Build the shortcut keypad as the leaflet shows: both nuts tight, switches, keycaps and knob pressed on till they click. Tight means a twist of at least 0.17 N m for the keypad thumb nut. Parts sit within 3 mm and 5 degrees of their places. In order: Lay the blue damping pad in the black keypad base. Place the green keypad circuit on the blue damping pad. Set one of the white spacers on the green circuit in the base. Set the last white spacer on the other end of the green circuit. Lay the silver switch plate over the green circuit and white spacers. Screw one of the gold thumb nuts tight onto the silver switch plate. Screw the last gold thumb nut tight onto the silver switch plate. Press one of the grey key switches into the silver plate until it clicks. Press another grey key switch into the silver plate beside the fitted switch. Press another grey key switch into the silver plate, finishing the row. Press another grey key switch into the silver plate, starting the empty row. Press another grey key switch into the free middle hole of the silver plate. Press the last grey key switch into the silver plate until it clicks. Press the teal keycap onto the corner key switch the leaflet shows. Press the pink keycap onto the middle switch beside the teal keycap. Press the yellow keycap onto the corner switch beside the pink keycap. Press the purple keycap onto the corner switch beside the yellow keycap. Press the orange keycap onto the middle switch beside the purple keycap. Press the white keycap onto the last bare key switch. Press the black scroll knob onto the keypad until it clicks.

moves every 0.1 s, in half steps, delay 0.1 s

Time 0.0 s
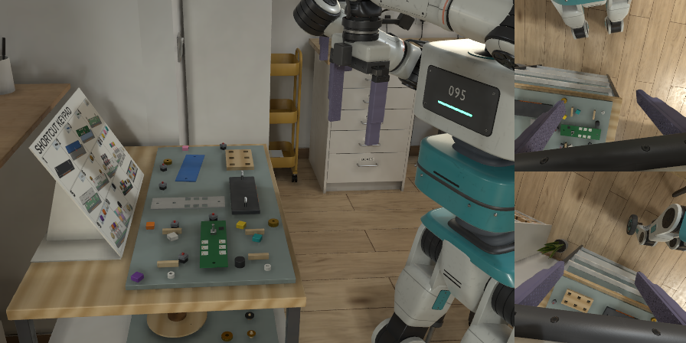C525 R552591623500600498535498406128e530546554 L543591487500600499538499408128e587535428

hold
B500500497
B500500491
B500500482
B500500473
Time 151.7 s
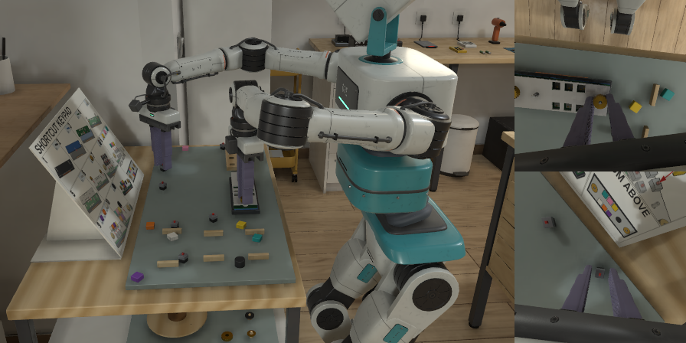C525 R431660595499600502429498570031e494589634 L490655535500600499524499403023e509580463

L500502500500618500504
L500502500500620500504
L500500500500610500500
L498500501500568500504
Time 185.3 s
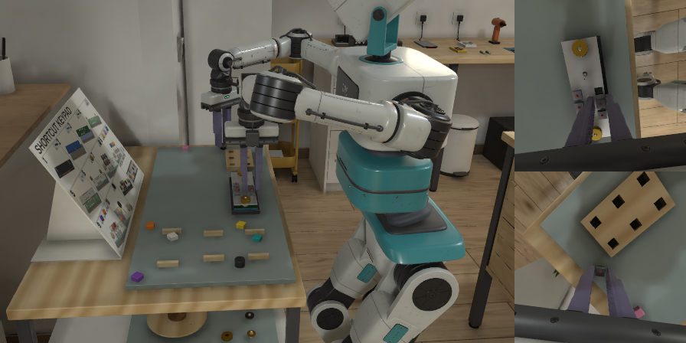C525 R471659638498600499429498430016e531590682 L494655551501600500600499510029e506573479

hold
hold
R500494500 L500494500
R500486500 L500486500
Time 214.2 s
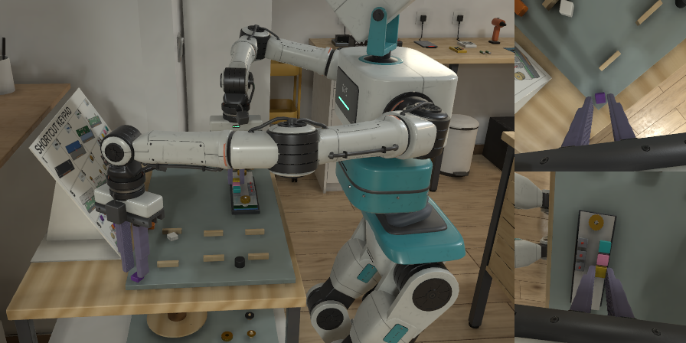C525 R485653557498600501400498493018e494579630 L438658465501600499589499453026e512589455

R497500499
R497502497
R499502498
R500504500
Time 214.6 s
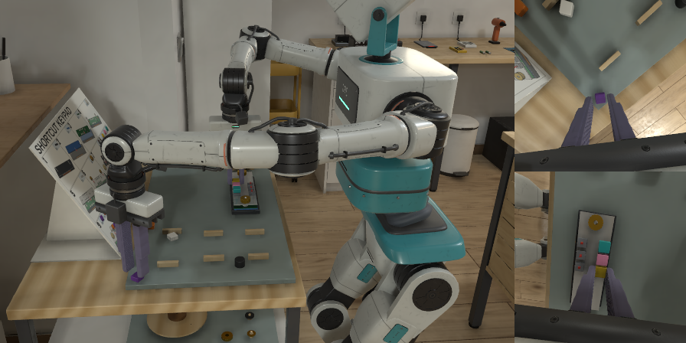C525 R485653557498600501400498493018e494579630 L438658465501600499589499453026e512589455

hold
hold
R502510499 L501512502500498500500
R502516499 L501522502500496500500
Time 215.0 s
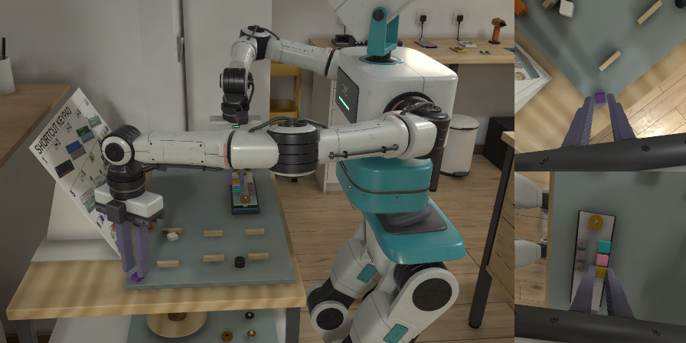C525 R485653557498600501400498493018e494579630 L438658465500600499589499453026e512589455

R500518500 L502524499
L500520500
hold
R500516500
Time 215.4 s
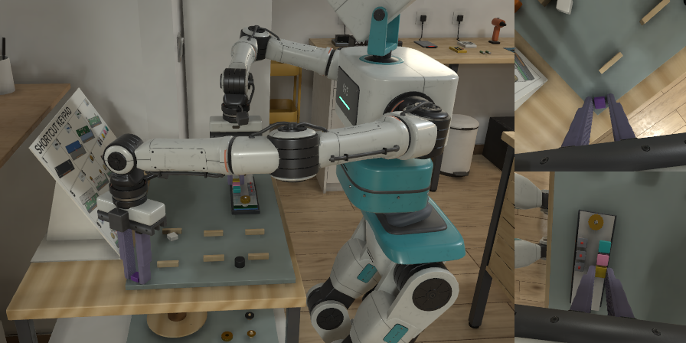C525 R485653557498600501400498493018e494580631 L439663465500600499589499455026e512591454

R500510500
R500504500
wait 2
R500502500500500500515 L499502498500500500495
R500502500500500500508
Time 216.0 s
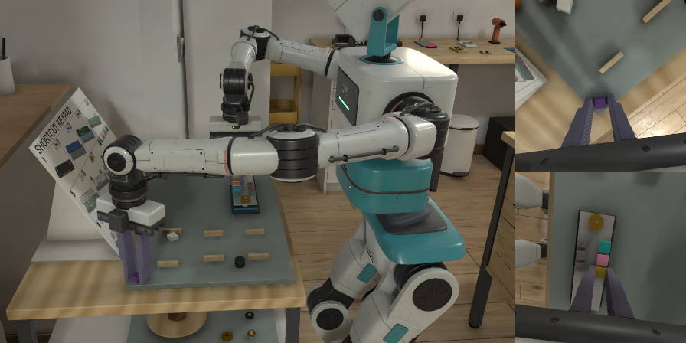C525 R485653557498600501400498493018e494580631 L438663465500600499589499455026e512591454

hold
hold
hold
L500502500500500500495
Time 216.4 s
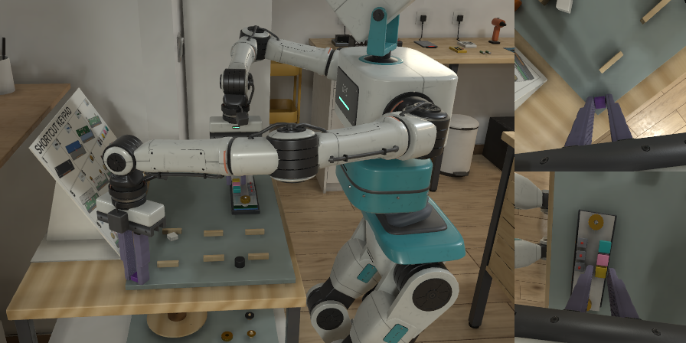C525 R485653557498600501400498494026e494580631 L438663465500600499589499455021e512591454

hold
L500502500500500500495
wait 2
R500498500 L500498500
R500490500 L500490500
R500480500 L500478500
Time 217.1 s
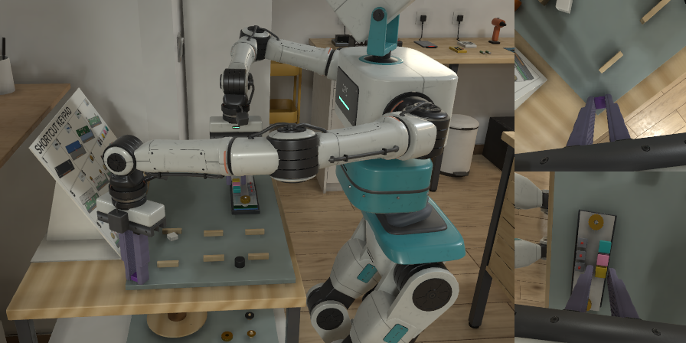C525 R485653557498600501400498493026e494580631 L438663465500600499589499455018e512591454

R500470500 L500468500
R498468511 L506468511500498500500
R490472531 L515474526500496500500
R478476558 L530480551500492500500e513478483
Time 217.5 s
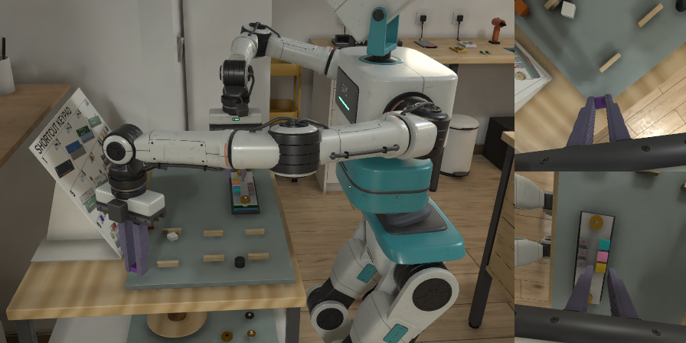C525 R485648557498600501400498493026e495577632 L439658465500600499589499455018e513588453

R466476586 L546484577502486499500e513474483
R460476605 L555488593501484497500
R456478612 L559490598501482497500
R454478613e543500574 L560490600502482499500
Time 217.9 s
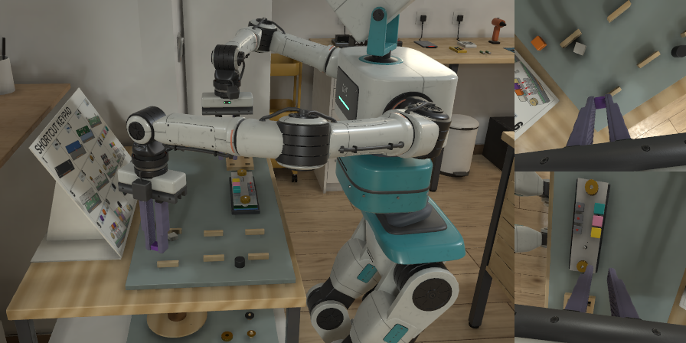C525 R478642575498600500400498494026e501577647 L448653481500600499593499464018e516583450

R454478613e544498565 L558492601502482499500
R460480605 L559492602502482499500
R466484590 L561492602501482497500
R474490566 L562492599501482497500
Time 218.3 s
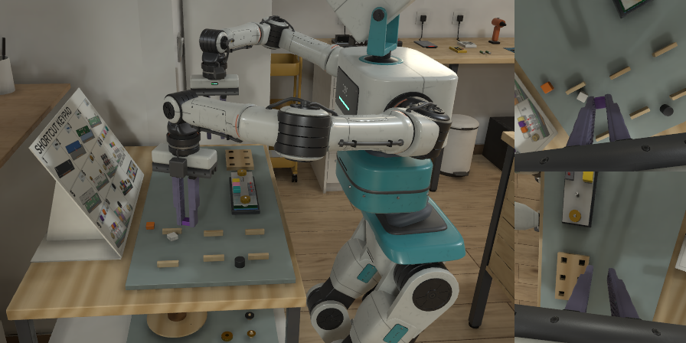C525 R469637600498600500400498493026e510577662 L461651503500600499597500477018e515580452

R483494542 L562490599500482500500
R491496522 L562490599500482500500
R496498508 L562490601502482499500e480478553
L562490601502482499500e481476562
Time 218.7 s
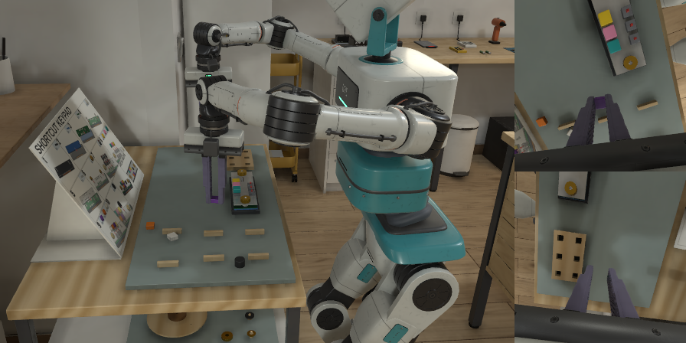C525 R465635610498600500400498494026e513578666 L474649523500600499599500489018e511576461

L560492600502482499500
L555496593502484499500
R500500500 L546502579502486499500
L534508556502490499500
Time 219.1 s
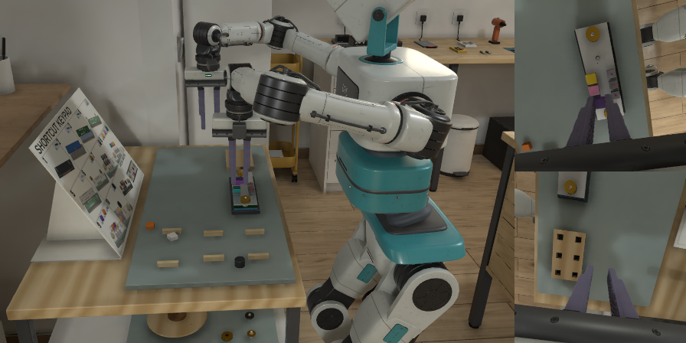C525 R464635611498600501400498494026e513578666 L489648547500600499600500504018e507572476

L519512531502494499500
L508512512
L503508503
hold
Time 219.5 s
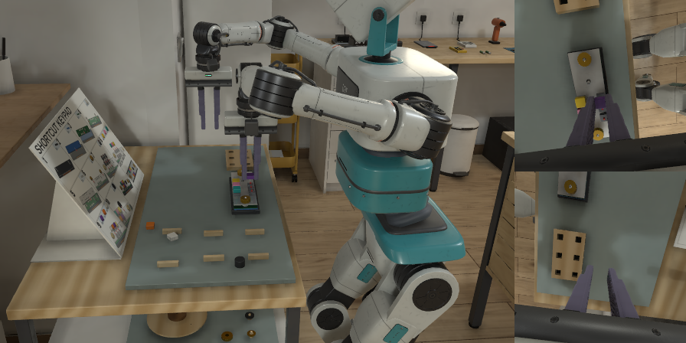C525 R464635611498600501400498493026e513578666 L494650556501600500600499510018e505572483

hold
hold
L500504500
L500510500
L500512500
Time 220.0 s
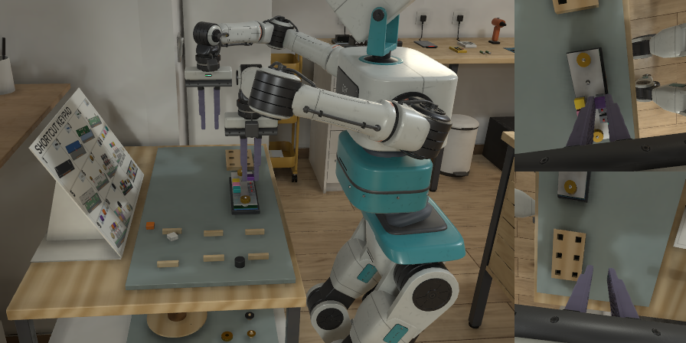C525 R464635611498600501400498494026e513578666 L494651556501600500600499510018e505573483

L502512499
hold
L502502499
L500500500
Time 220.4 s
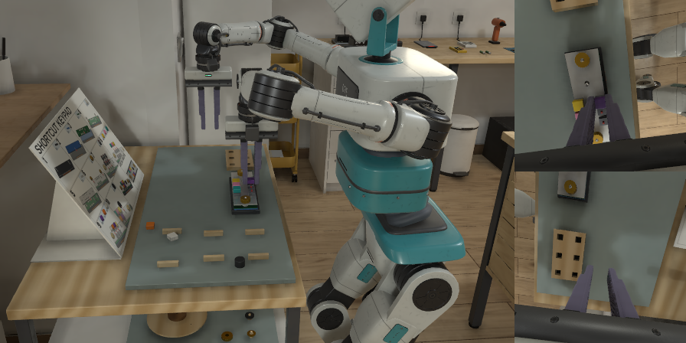C525 R464635611498600501400498494026e513578666 L494653556501600500600499510018e505574483

L498500501
hold
L499500498
L501500497
hold
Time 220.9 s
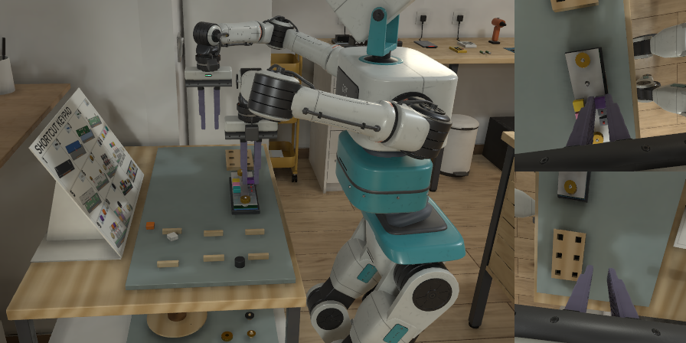C525 R464635611498600501400498494026e513578666 L494653556501600500600499510018e505574483

L503500501
L503502503
L501502502
L500504500
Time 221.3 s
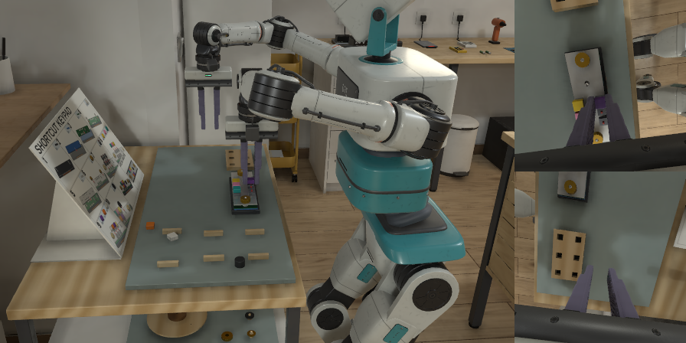C525 R464635611498600501400498493026e513578666 L494653556500600500600500510018e505574483

hold
hold
L499510498
L499516498
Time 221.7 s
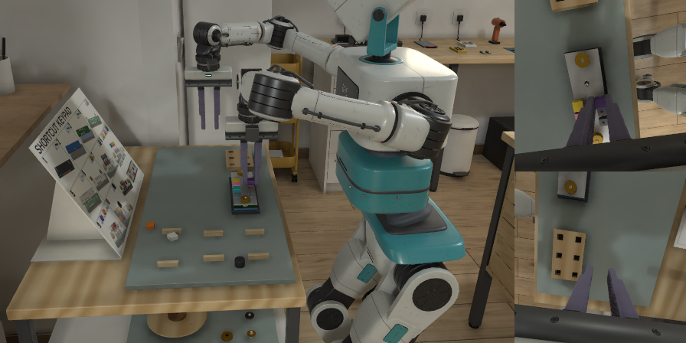C525 R464635611498600501400498494026e513578666 L494653556501600500600499510018e505574483

L499516498
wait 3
L500510500
L500504500
hold
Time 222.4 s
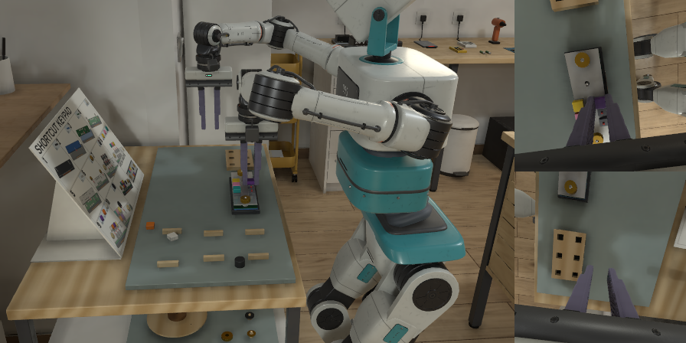C525 R464635611498600501400498493026e513578666 L494653556501600500600499510018e505574483

hold
L500502500500500500515
L500502500500500500508
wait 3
L500502500500500500495
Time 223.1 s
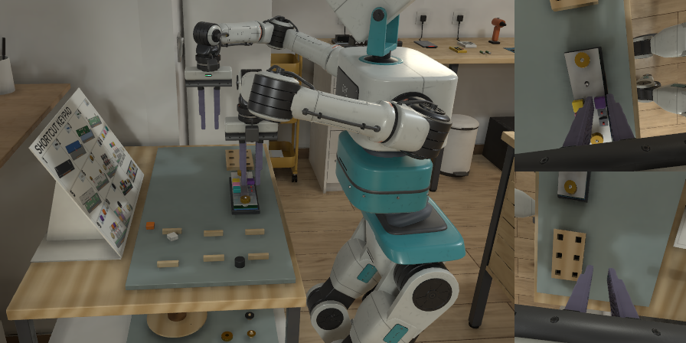C525 R464635611498600501400498494026e513578666 L494653556501600500600499510033e505574483

L500500500
L500492500
L500484500500500500497
L499474498
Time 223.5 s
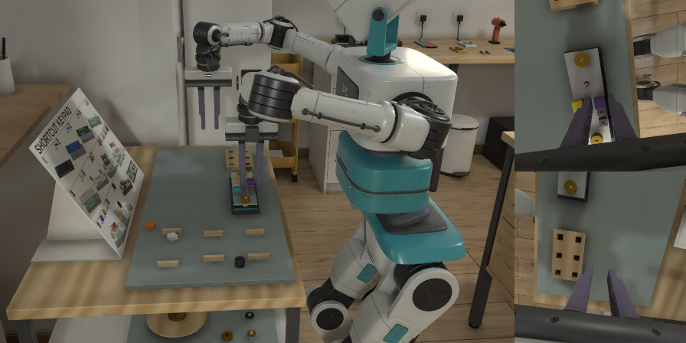C525 R464635611498600501400498494026e513578666 L494653556501600500600499510028e505574483

L497468497
L481474488
L461486473
L436498455
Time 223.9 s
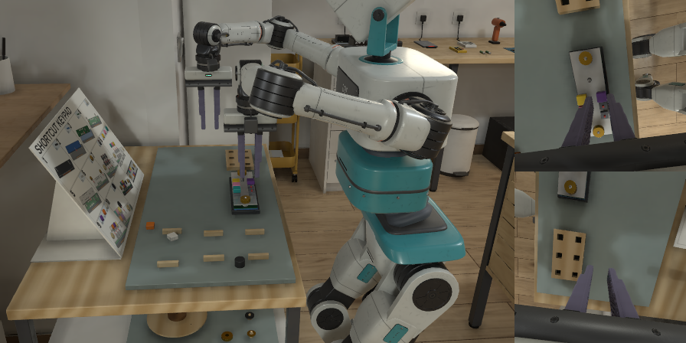C525 R464635611498600501400498493026e513578666 L492647554501600500600499510026e506572481

L413508439e503512467
L404512431
L402514430
L399516427
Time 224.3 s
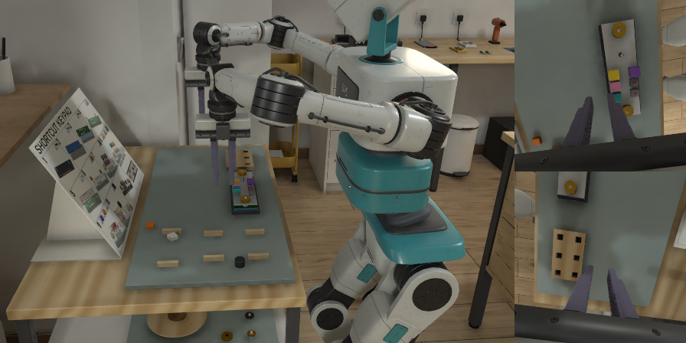C525 R464635611498600501400498493026e513578666 L475648542501600500600499510026e506575475

L398516425499498503500
L401516426
L404518430
L413522439
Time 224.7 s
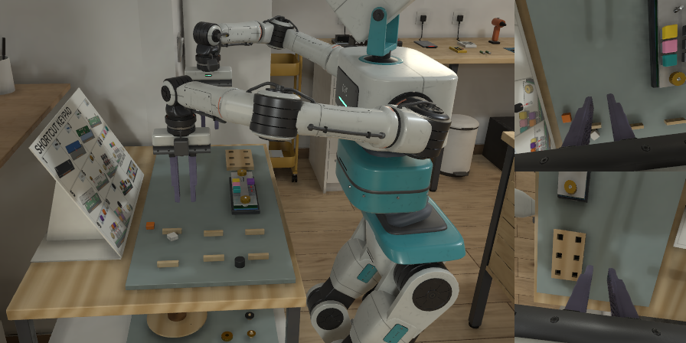C525 R464635611498600501400498494026e513578666 L453651526501600500599499511026e505581473

L428524451
L453522468
L476520485
L488512496
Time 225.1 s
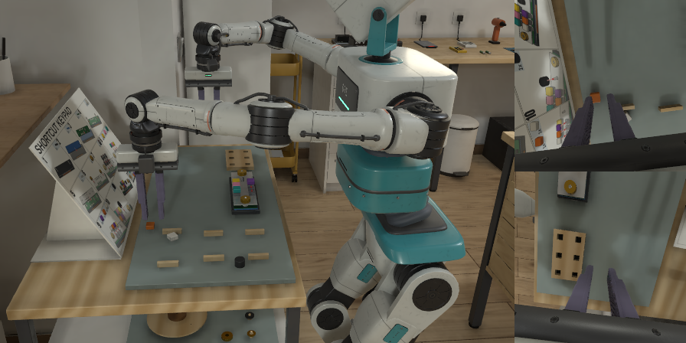C525 R464635611498600501400498494026e513578666 L437656514502600500599498511026e503587479

hold
hold
hold
hold
